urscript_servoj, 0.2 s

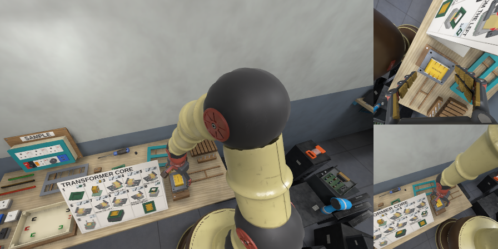R joints -21 10 12 133 0 24 75, 377 138 887, 0 0 -100, 81 59 0, 106. Torso joints 186. Base. Camera 52 176 1674, 64 -15 -75, -22 -97 0
servoj([-0.3752, 0.1800, 0.2166, 2.3284, 0.0050, 0.4150, 1.3127])
rq_move(51)
set_torso([0.186])
set_base([0.000, 0.000, 0.0000])

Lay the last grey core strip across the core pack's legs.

servoj([-0.3830, 0.1805, 0.2198, 2.3250, 0.0023, 0.4162, 1.1833])
rq_move(63)
set_base([0.000, 0.000, -0.0001])
